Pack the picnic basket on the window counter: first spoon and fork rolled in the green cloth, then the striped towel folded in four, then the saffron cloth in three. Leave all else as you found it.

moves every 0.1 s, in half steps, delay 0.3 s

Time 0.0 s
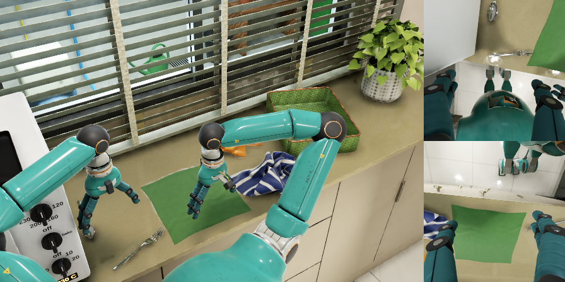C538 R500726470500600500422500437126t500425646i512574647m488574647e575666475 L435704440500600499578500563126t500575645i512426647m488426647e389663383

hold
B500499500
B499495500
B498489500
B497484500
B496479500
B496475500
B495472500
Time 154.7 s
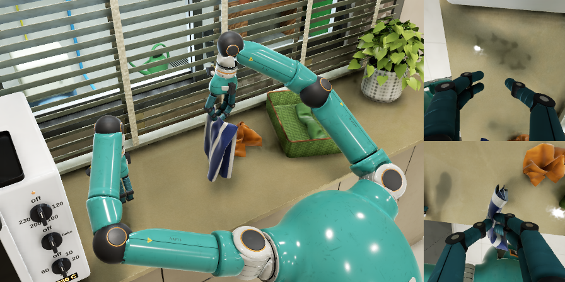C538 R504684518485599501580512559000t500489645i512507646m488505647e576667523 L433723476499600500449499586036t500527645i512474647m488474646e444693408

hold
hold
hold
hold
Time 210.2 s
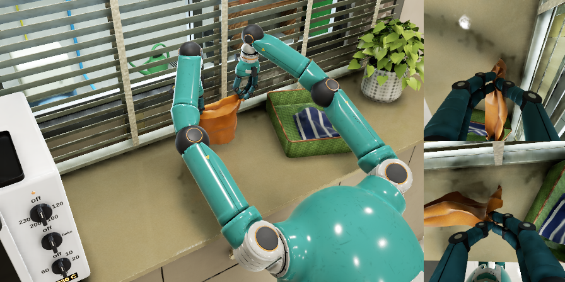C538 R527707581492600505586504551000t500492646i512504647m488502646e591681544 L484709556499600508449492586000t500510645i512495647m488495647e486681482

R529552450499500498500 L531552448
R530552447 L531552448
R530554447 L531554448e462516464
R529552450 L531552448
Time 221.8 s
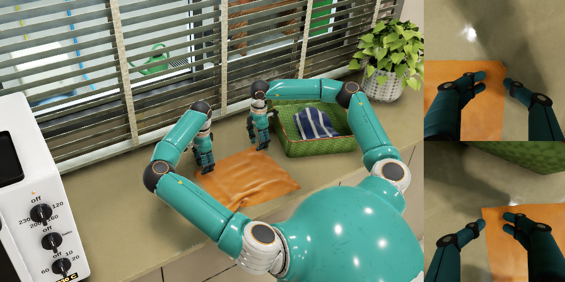C538 R541754570500600500550500413029t500476646i512523646m488522646e615692558 L491755539500600499450501587030t500524646i512477647m488477646e464701470

R500506500 L500506500
hold
hold
hold
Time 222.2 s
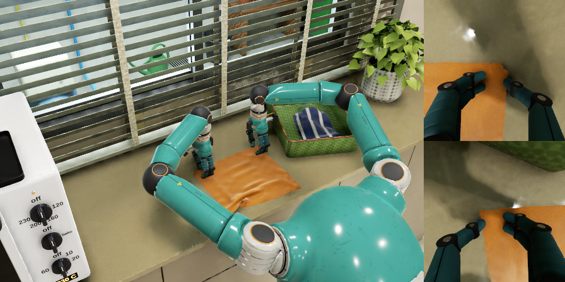C538 R540757570500600500550500413029t500476646i512523646m488522646e615695558 L491759539500600499450501587029t500524646i512478646m488477646e463704470

R500506500 L500506500
hold
L498508501
R500508500t500504500i500497501m500497501 Lt500495499i500503500m500503500
Rt500505500i500496500m500496500 Li500504500m500504500
Ri500496500m500496500 Lt500495500
Rt500505500i500495500m500495500 Lt500496500i500504500m500504500
Rt500505500m500495500 L498508501t500496501i500504501m500504501
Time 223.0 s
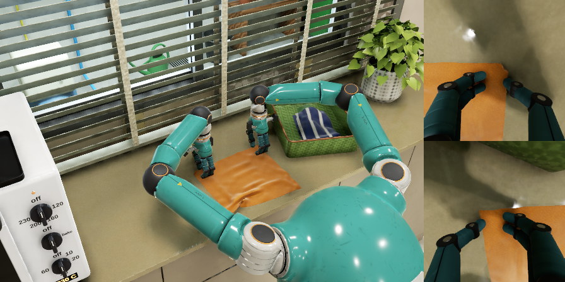C538 R540757569500600500550500413027t500477646i512522646m488521646e615695558 L491759539500600499450501587027t500523645i512478646m488478646e463704470

Rt500505500i500496500 Lt500496500
Rt500506499i500496500m500495500 Lt500495500i500504500m500504500
Rt500506499i500496500m500495500 L499510498t500494500i500505500m500505500
Rt500506499i500496500m500495500 Lt500495500m500505500
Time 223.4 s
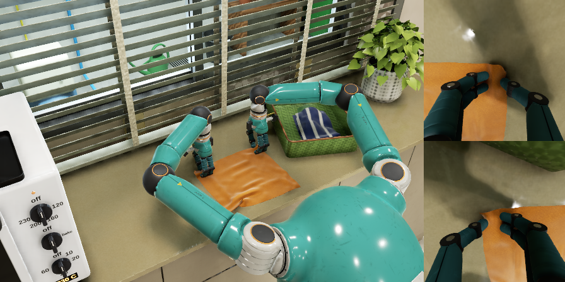C538 R540757570499600500550501413019t500481646i512517646m488516647e615695558 L491759540500600500450500587018t500518646i512483646m488483646e463704470

Rt500505500i500496500m500495500 Lt500495500i500504501
Rt500505500i500496500m500496500 L499508498t500494499i500504500m500505500
Ri500496500m500496500 Lt500493499i500505500m500505500
Rt500505500i500496500m500496500 Li500505500m500505500
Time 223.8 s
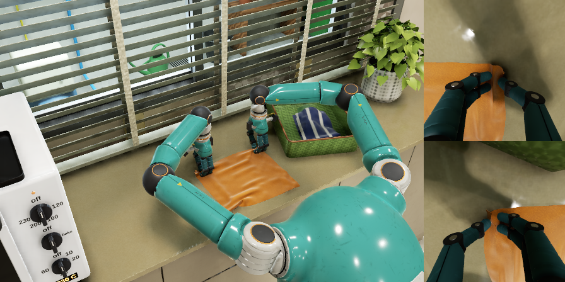C538 R540758569499600500550500413008t500486645i512512646m488511646e615695558 L491759540500600500450500587009t500515646i512488646m488488647e463704470

Rt500506499i500496500m500495500 Lt500495500i500504500m500505500
Ri500496500m500495500 Lt500495500i500504500m500505500
Rt500506499i500496500m500495500 L499510498t500494500i500505500m500505500
Rt500506500i500496500m500495500 Lt500493499i500505500m500506500
